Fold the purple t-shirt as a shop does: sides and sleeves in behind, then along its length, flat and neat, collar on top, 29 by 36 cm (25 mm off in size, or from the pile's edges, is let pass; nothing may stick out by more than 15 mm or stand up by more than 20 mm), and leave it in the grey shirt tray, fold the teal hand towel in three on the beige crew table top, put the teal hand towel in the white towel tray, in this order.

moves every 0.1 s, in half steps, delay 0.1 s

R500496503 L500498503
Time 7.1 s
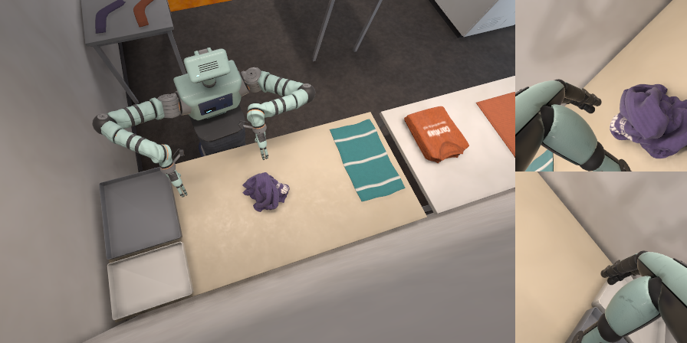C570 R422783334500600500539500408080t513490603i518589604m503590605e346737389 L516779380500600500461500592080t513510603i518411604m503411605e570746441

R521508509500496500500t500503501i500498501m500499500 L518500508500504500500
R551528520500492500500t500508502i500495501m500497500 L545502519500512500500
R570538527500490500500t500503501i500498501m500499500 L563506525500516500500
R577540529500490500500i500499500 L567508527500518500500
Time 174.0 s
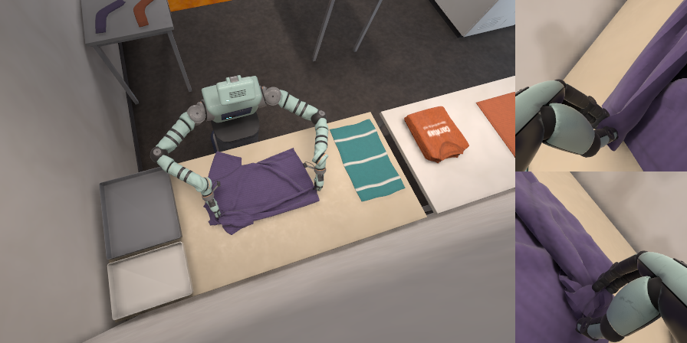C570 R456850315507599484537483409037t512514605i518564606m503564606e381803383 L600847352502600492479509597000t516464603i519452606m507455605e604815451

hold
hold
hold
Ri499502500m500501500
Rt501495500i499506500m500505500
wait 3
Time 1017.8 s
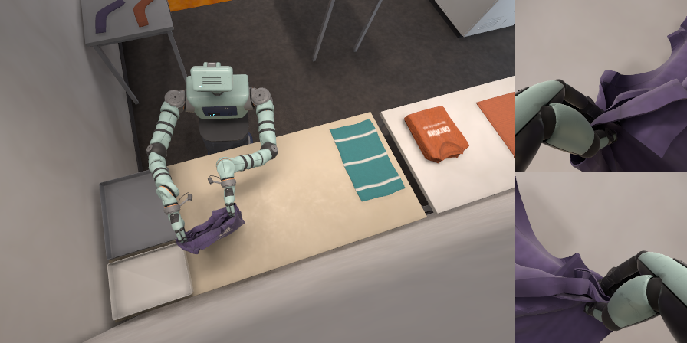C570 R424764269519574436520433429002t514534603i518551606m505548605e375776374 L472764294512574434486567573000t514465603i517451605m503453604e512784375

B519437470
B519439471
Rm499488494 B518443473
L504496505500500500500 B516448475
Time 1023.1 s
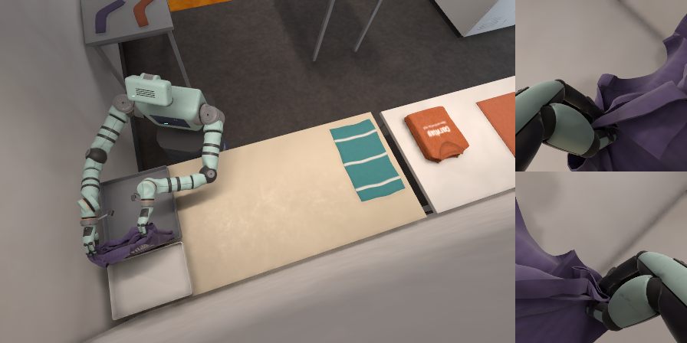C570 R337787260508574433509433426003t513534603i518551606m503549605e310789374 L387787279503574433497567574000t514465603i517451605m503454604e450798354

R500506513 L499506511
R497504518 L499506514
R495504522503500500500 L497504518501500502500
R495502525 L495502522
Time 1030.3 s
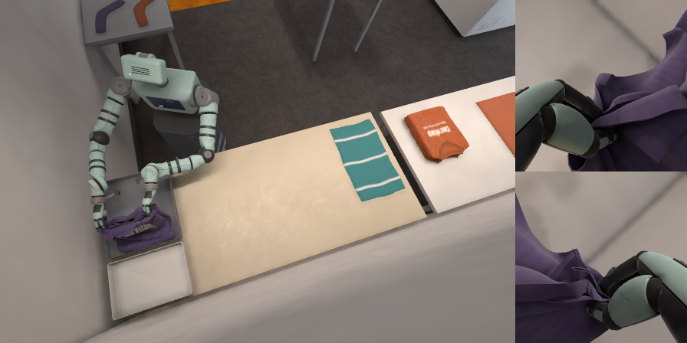C570 R328808289505579439507438422003t513534603i518551606m503549605e302798404 L379808306501579438498562579000t514465603i517451605m503454604e443806386

R505494490 L507496489e500486494 B494497500
R503496495 L503496495 B495498500
R505498496 L503498495 B496498500
L504496499
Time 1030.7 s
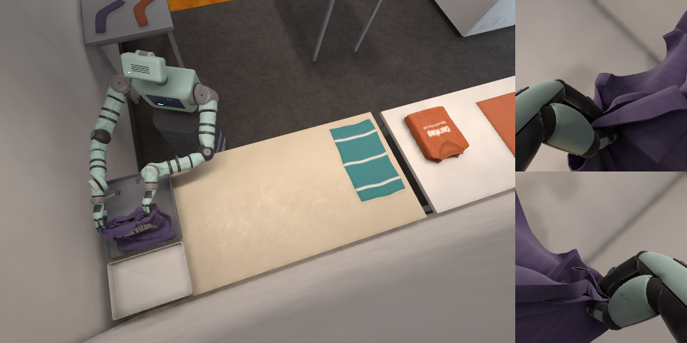C570 R328808289505579439507438422003t513534603i518551606m503549605e304797405 L379808306501579438498562579000t514465603i517451605m503454604e443804387

hold
hold
hold
hold
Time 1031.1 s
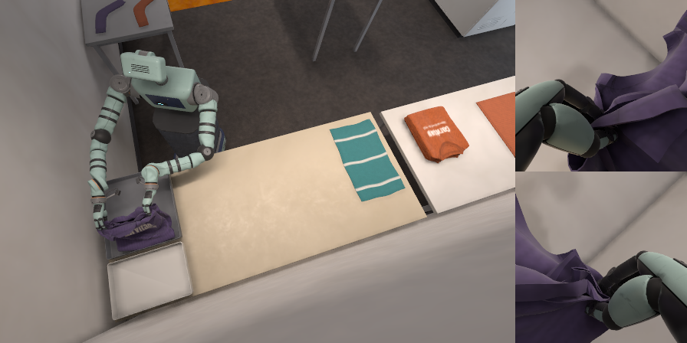C570 R328808289505579439507438422003t513534603i518551606m503549605e304797405 L379808306501579438498562579000t514465603i517451605m503454604e443804388

hold
hold
R497508518 L497508515
R493522529 L495522525
R490526532502500499500 L492526528503500500500
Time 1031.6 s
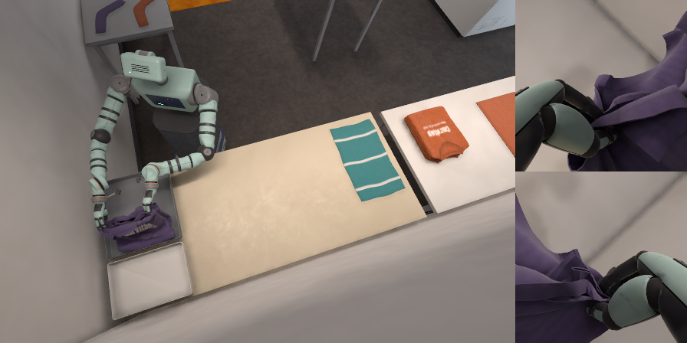C570 R327811292505579439507438422003t513534603i518551606m503549605e301800408 L378811309501579438498562579000t514465603i517451605m503454604e443806388

R493526532503500500500 L491524529
R493526532 L492526528
R493524529 L494526526502500499500
R492524528502500499500 L494524526
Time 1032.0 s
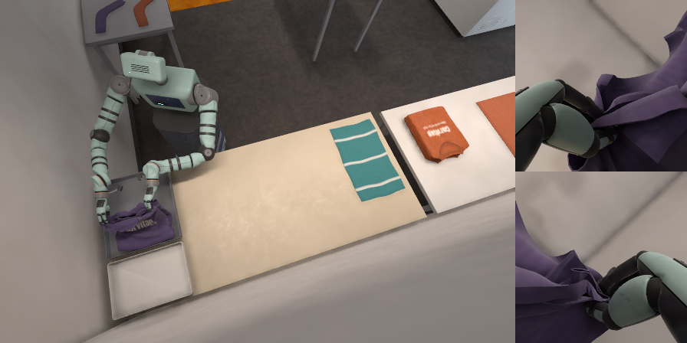C570 R325817298505579439507439421003t513534603i518551606m503549605e296807412 L376817314501580439499561580000t514465603i517451605m503454604e443812390

R493524529 L494522526503500500500
R493522529503500500500 L494524526e498514507
R494522526 L494522526e498512507
R494522526 L495522525e497516508
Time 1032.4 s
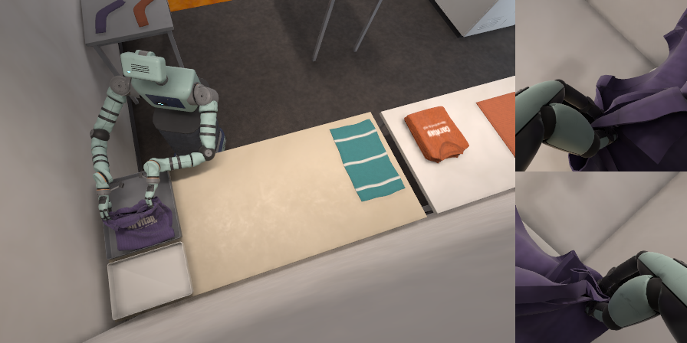C570 R323823304505580441507441420003t513534603i518551606m503549605e292812417 L375823320501580440499560580000t514465603i517451605m503454604e443816392

R495522525 L494522526503500500500e494516508
R495522525503498500500 L495522525
R494520524 L494520524503498500500
R494520524503500500500 L494520524
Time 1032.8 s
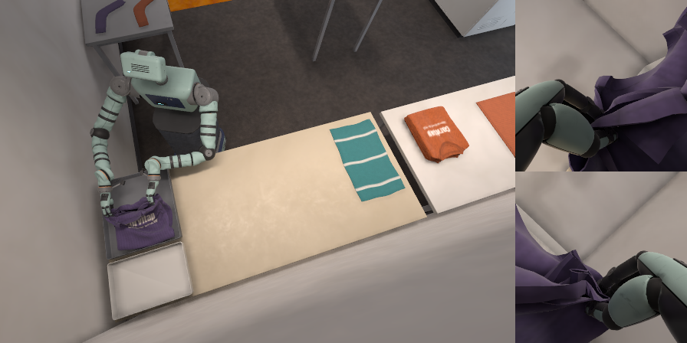C570 R321829310505581442508442419003t513534603i518551606m503549605e288817421 L373829326501581442498558581000t514465603i517451605m503454604e442820395

R494520524503500500500 L495520522503500500500
R497518524i499475487 L495518522503500500500
R497518524503498500500 L495520522
R495518522 L495520522503498500500
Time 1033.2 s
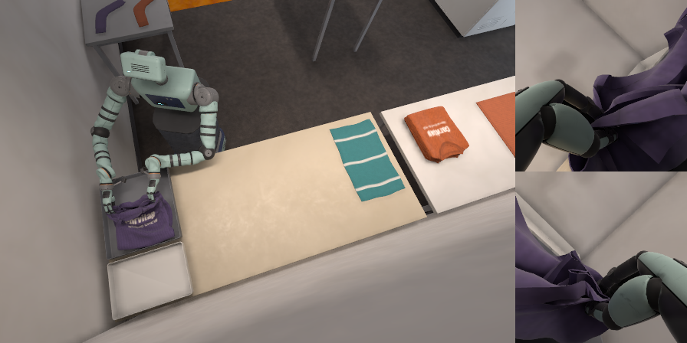C570 R320834314505582443508443418003t513534603i517551606m503549605e286820425 L371834330502582443498557582000t514465603i517451605m503454604e441824397

R494518521 L495518522
R496518520503500500500 L495518522
R497516521 L497516521503500500500e498508504
R497516521503498500500 L497516521e497506503
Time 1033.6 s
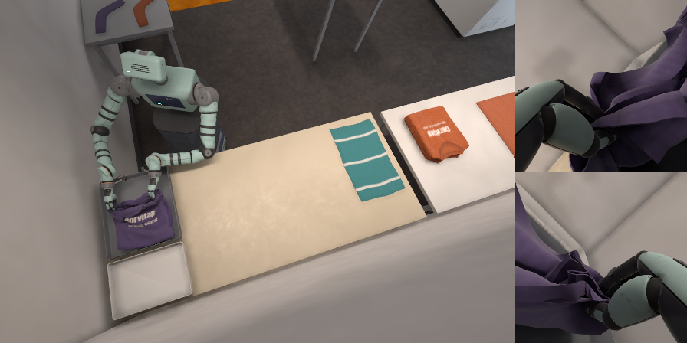C570 R318839318505583445508444417003t513534603i517551606m503549605e283823429 L370839334502583445497555583000t514465603i517452605m503454604e440827399

R497514518 L497514518
R498508513 L499508511502500499500
hold
L501496502
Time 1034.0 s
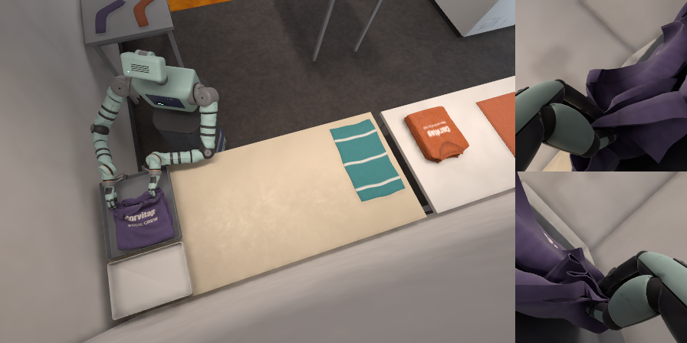C570 R318841321506584445509445417003t513534603i517551606m503549605e282824431 L369841336502584446497554584000t514465603i517452605m503454604e440829400

hold
hold
hold
hold
hold
hold
Lt503470482
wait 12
R501500507503500500500 L501500507503498500500
R499504511506500500500 L501504510506498500500
R498504513508500501500 L501506510507500502500
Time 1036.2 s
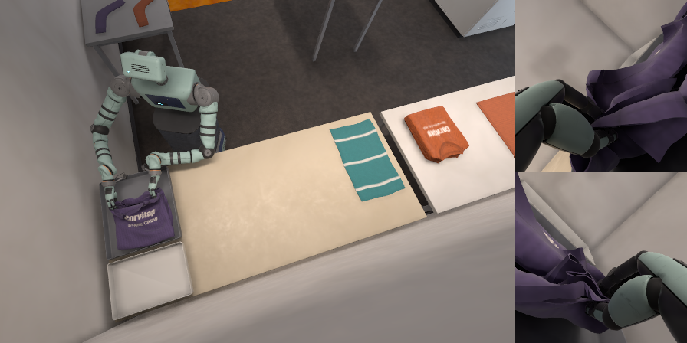C570 R317842322506585447509447416003t513534603i517550606m503549605e281823432 L369842337503585448497552585000t514465603i517451605m503454604e439829401

R498504513508500501500 L498506510507500502500i500524488
R498504513507500502500 L498506510506500500500
R499506514507500502500 L501506510507500499500
R499504514507500499500 L501504510508498501500
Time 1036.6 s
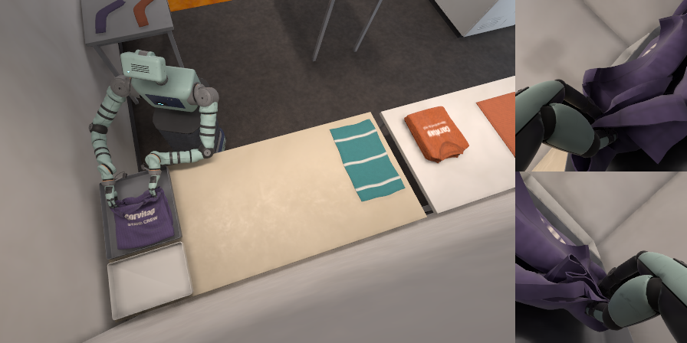C570 R316844324505587452510452413003t513534603i517550606m503549605e280822432 L369844339502587451497549587000t514465603i517452605m503454604e438831402

R499504511507498499500 L501504510507498502500
R498506513507498502500 L499506511506500500500m501510495
R498504513507500502500 L499504511507500499500
R499504514508500501500 L501504510507498499500
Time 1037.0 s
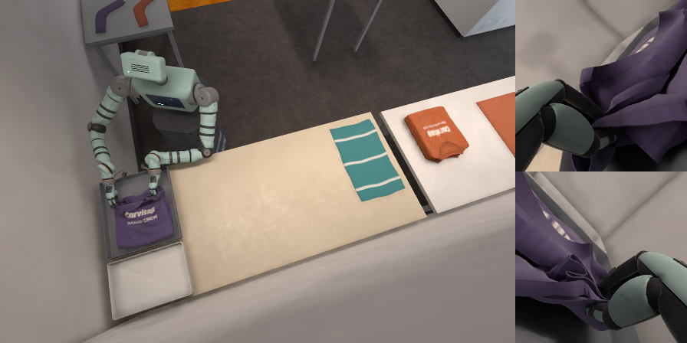C570 R316846327505590457511456411003t513534603i517550605m503549605e278821433 L368846341502590456496544590000t515465603i517452605m504454604e437832403

R499504514508500501500 L501506510506498500500t503469482
R498504513507500502500 L501506510507500502500
R499504511506500500500 L499504508507500502500
Re496490498 L500502506504500499500
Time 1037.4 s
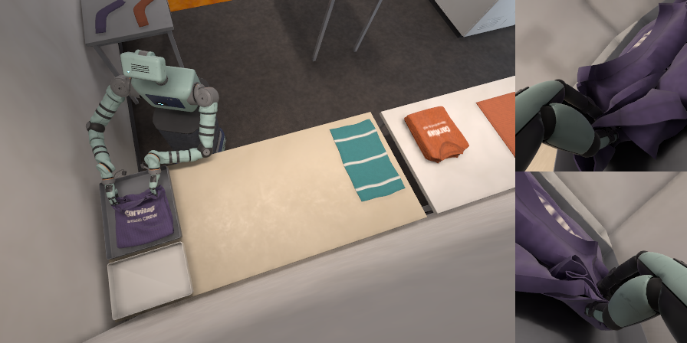C570 R315848329505592462511462408003t513534603i517550605m503549605e277820434 L368848343502592462495538592000t515465603i517452605m505454605e436833404

R501498504503500500500 L501498504
Li499524488
hold
hold
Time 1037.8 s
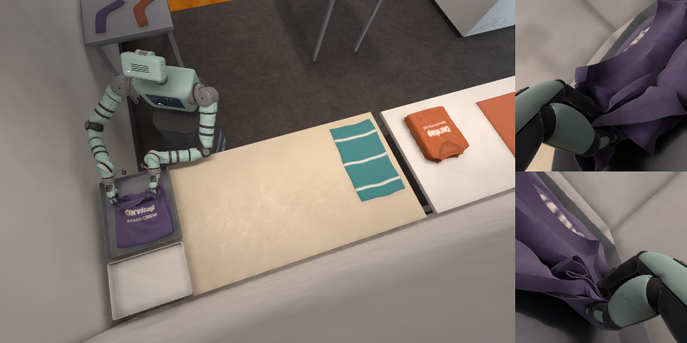C570 R315848330505593463511463408003t513534603i517550605m503549605e276819433 L368848343503593463495537593000t516466604i518452605m505454605e435833405

hold
hold
hold
Lt502468481
hold
hold
Lm499511494
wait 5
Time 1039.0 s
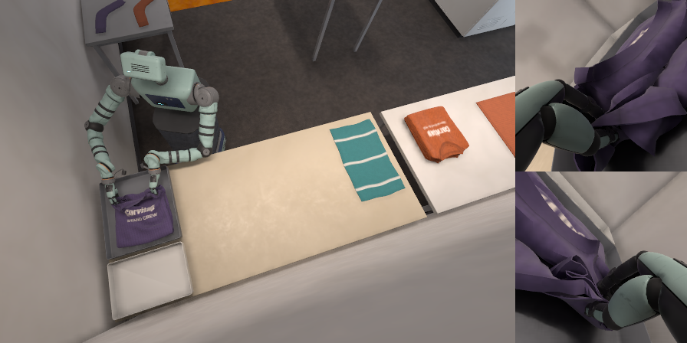C570 R315848330505593463511463408003t513533604i517550605m503549605e276819433 L368848343503593463495537593000t515466604i518452605m504455604e435833405

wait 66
R503496503503500500500i499476488 L503498503503500500500
R501496504506500500500t503523488i500481492m501491496 L503498503507498502500t501476487i498518491m500507496
R501496504507500502500t501508497i500492497m501497498 L501496504507498502500t499493496i499506497m500499499
R502496506507500502500t500496501i501500500m501502500 L501496507508498501500t497503501i499500500m500497501
R501496507508500501500t500492501i502504500m501506500 L501496507508498501500t497509501i499493500m500492501
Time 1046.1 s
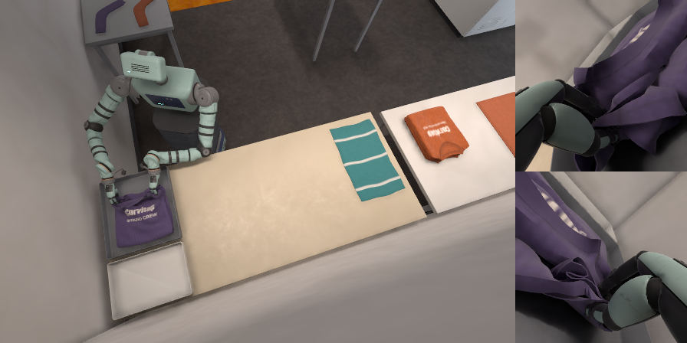C570 R315849330504595468512467406006t513531604i517550605m503550605e276817432 L368848344502595468494532595002t515468604i518452605m503453604e434833405

R501496507508500501500t500495500i502502500m500503500 L501498507506500500500t497506501i499496500m500495501
R501496507507500502500t500491500i501507500m500507500 L501498507506500500500t498510500i500491500m500491500
R501496507507500502500t500497500i500502500m500502500 L502496506508498501500t500502500i500499500m500498500
R501496507508500501500t500494500i500506500m500505500 L501496507508498501500t500506500i500495500m500495500e493494495
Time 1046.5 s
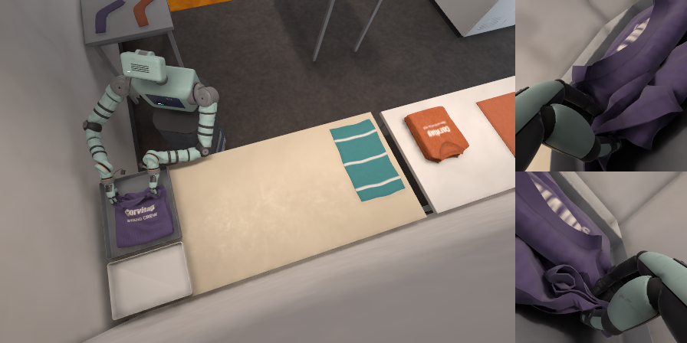C570 R315849332503596473512473405019t513523605i518555605m503555605e276815431 L367849345502596473493527596018t512476605i517445605m503445605e432834406

R501496507508500501500t500498500i500502500m500502500 L499496508507500499500t501501500i500499500m500499500
R501496510508500501500t500495500i500506500m500505500 L501496507508500501500t500506500i500494500m500494500
R501496510508500501500t500498500i500502500m500502500 L501498510507498502500t500501500i500499500m500499500
R501496510507500502500t500494500i500506500m500506500 L501498510506498500500t500506500i500494500m500494500
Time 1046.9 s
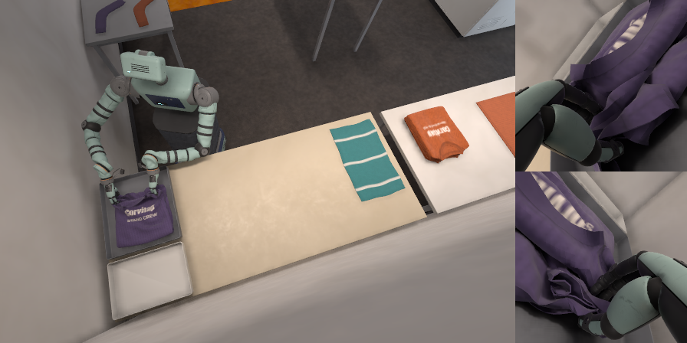C570 R314849334503598480512480403028t512519604i518560605m503560605e275814431 L367849347502598479492521598026t512480605i518441605m503441605e431834406

R499496508507500502500 L501496510507498499500t500506500i500495500m500495500
R501496510506500500500 L499496511508500501500
R500498513506500500500 L500498513507500502500
R499498514506500500500 L500498516506500500500
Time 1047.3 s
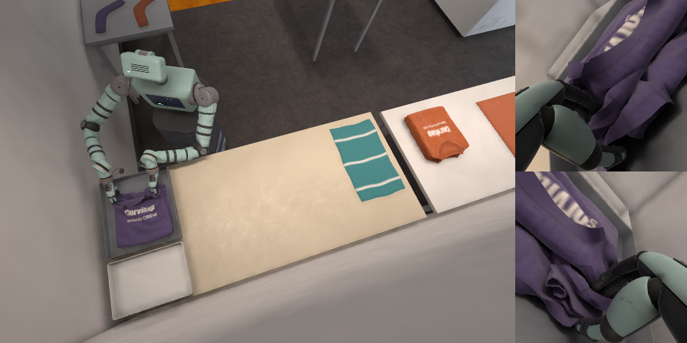C570 R314849336502599484512484402037t512515604i518564605m503564605e275813431 L367849349501599485491515598037t512485605i518436605m503436605e429834407

R499496517507500502500 L499498517506500500500
R497496518507500502500 L497498518506500500500
R497496518507500499500 L498496520506500500500
R499496517507500499500 L499496517506500500500
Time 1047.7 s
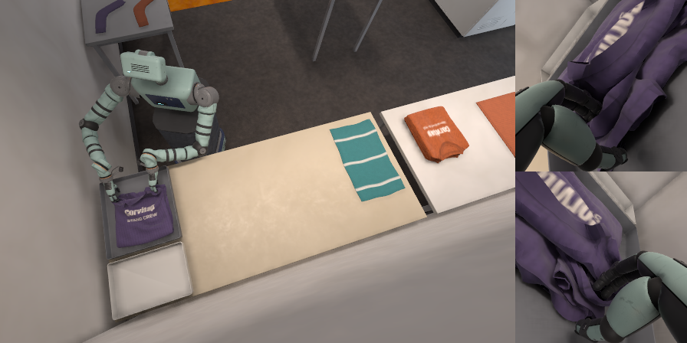C570 R313849339501599489512489401037t512514604i518565605m503565605e273811432 L366849353501599489492511599037t512486605i518436605m503436605e427836409

R499496514507500502500 L499498514506500500500
R501498510507500502500 L500498513506500500500
R502496509506500500500 L501496510506500500500
R502490506504500502500 L501492507506498500500
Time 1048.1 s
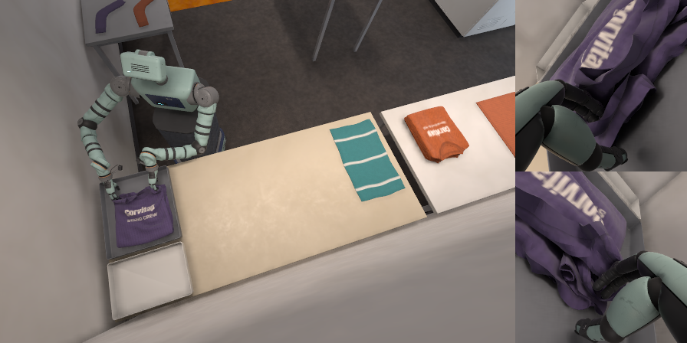C570 R312849342501600494512494401037t512514604i518565605m503565605e272810432 L365849356501600494492506599037t512486605i518436605m503436605e425837411

R503484503504502502500 L500486506506498500500
R503476503 L500476506
R504468505503502500500 L501468504503500500500
R504460505504502499500 L501460504e485486492
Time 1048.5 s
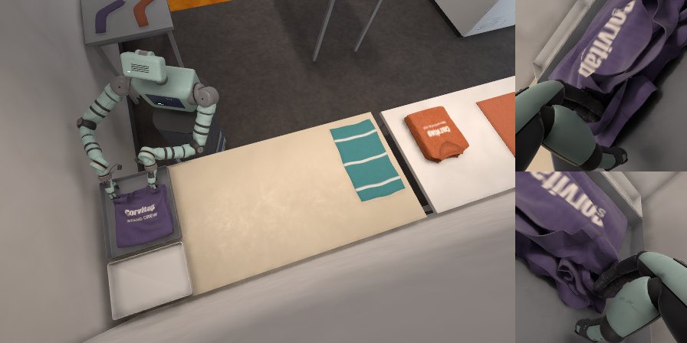C570 R312845342500600497511497401037t512514604i518565605m503565605e272807430 L365845356500600497491503600037t512486605i518436605m503436605e421836412

R504454502504502499500 L503454503503500500500e489480484
R504450502503502500500 L503450503e487476482
R505452503504502502500 L501452502503500500500e489476484
R503468503 L501470502e492484488
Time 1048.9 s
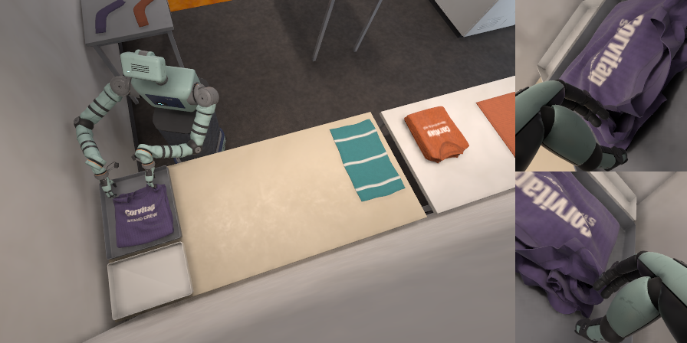C570 R313836342500600499510499400037t512514604i518565605m503565605e272802428 L365836357500600499491501600037t512486605i518436605m503436605e418832409

hold
L503496503
R504496502
hold
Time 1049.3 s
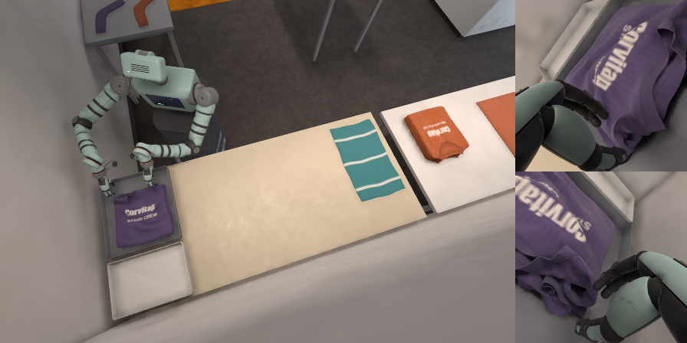C570 R313834342500600500509500400037t512514604i518565605m503565605e272801428 L365834357500600500491500600037t512486605i518436605m503436605e418831409

hold
hold
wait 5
L501496502e520484477
Le542466454
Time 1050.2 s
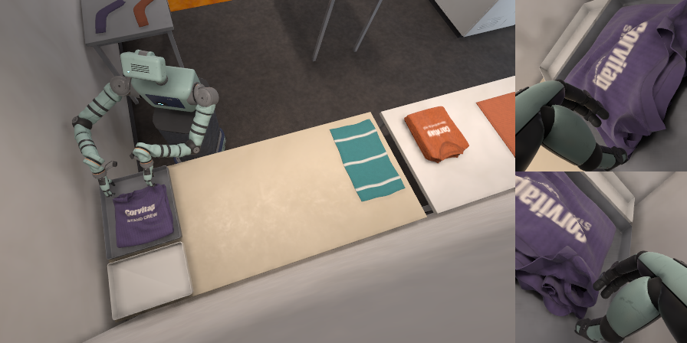C570 R313834343500600500509500400037t512514604i518565605m503565605e272801428 L365834357500600500491500600037t512486605i518436605m503436605e419830407

Le553450442
Le555436438
Le553420436
Le547408441
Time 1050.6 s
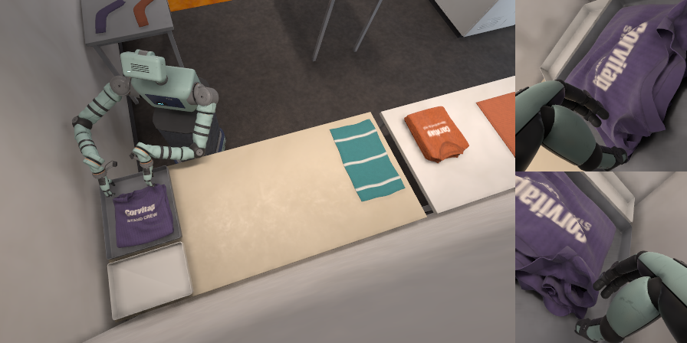C570 R313834343500600500509500400037t512514604i518565605m503565605e272801428 L365834357501600499491501600037t512486605i518436605m503436605e431817394

Le538402452
Le524426469
hold
hold
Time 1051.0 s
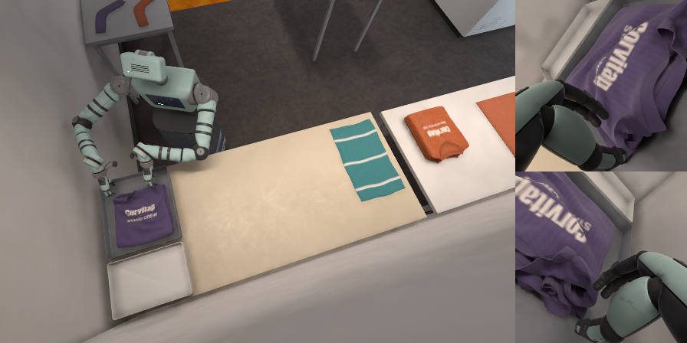C570 R313834343500600500509500400037t512514604i518565605m503565605e272801428 L365834357501600499491501600037t512486605i518436605m503436605e436803387

R501496502
hold
R503496497t500498500i500502500m500502500 L503496500i500499500m500499500
R512496480498502501500 L505498493500498500500
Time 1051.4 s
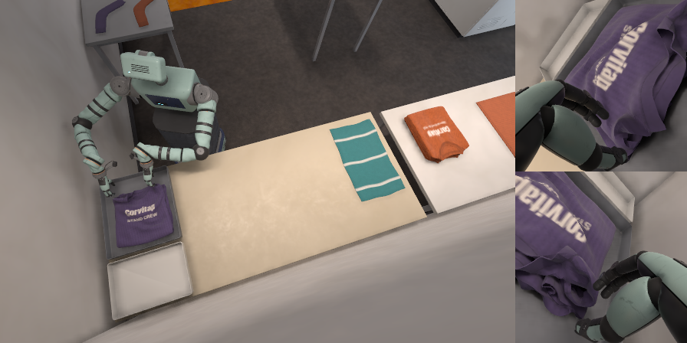C570 R313834342500600500509500400037t512514604i518565605m503565605e272801427 L365834357500600500491500600037t512486605i518436605m503436605e436802387

R518498463t500497500i500502500m500502500 L508500485500496500500t500501500
R517498459500502500500i500502500m500502500 L508502482501494502500i500499500
R516496460t500497500i500503500m500502500 L508502482501494502500t500501500i500499500m500499500
R515498466497502500500m500503500 L507502486498496501500i500499500
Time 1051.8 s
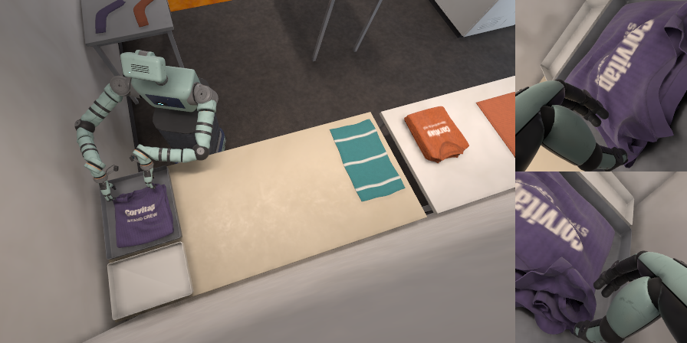C570 R316834334500600501508501400043t512512604i518567605m503567605e279801421 L366835353500600501487499599039t512487605i518435605m503435605e436803387

R515498469t500497500i500502500 L507502489498496501500t500502500i500498500m500498500
R512498474498502501500t501497500i500503500m500503500 L507504489500494500500m500499500
R510498478498504501500 L505506490500494500500m500499500
R508500485t500497500i500503500m500503500 L505506493500494500500m500499500
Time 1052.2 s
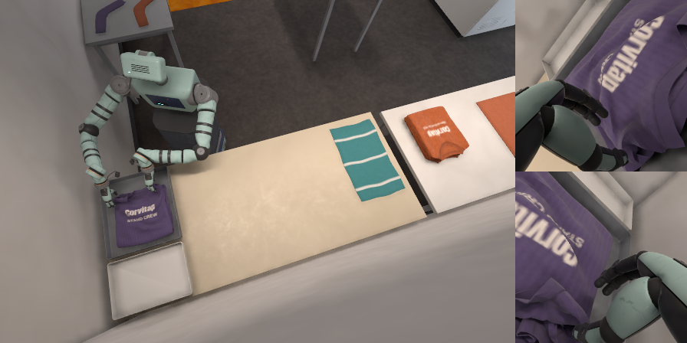C570 R319835327500600500506500400049t513508605i518570605m503570605e285801416 L367836350500600501484499599042t512488605i518433605m503433605e436803388

R505500490 L505506496500496500500
R503500495t500498500 L503506497500496500500
R503502497 L503506497
R503506500 L503508497498498501500
